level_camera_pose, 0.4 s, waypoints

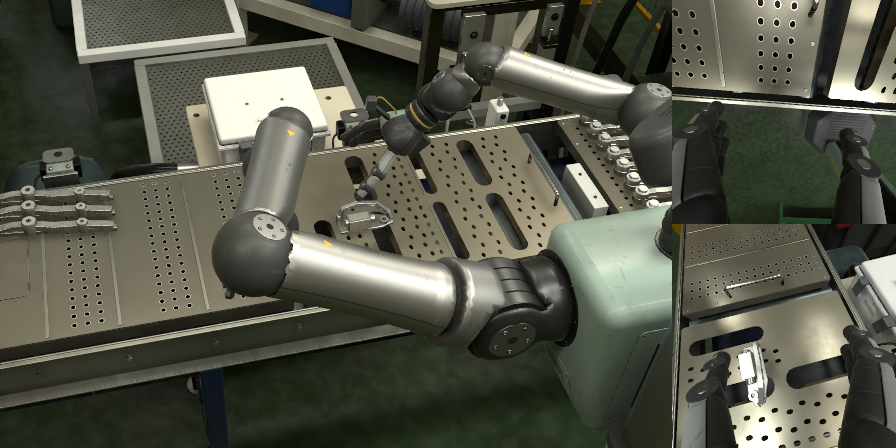R 80 1126 1292, -67 74 -4, -6 0 100, 126, tips 0 -74 146, 23 74 147, 0 74 147, -23 96 134. L -71 1127 1017, 0 100 0, 97 0 25, 126, tips 0 76 145, 23 -74 147, 0 -74 147, -23 -74 147. Camera 1347, 2 70 71, 100 -3 0
R520782573433574496494500600126t500500500i500500500m500500500r500500500 L482782504500600500597500525126t500500500i500500500m500500500r500500500

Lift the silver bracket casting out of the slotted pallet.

R521782572433575495493500600121t500505499i500494500m500494500r500506495
